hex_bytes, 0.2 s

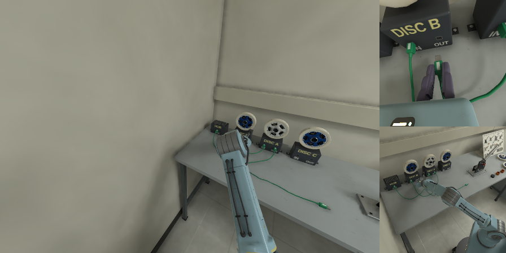R 397 574 757, 44 55 71, 85 1 -53, 15. Base. Camera 626, 0 50 87, 100 0 0

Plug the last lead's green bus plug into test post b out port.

84B8318DA79C80982BFFF800800800
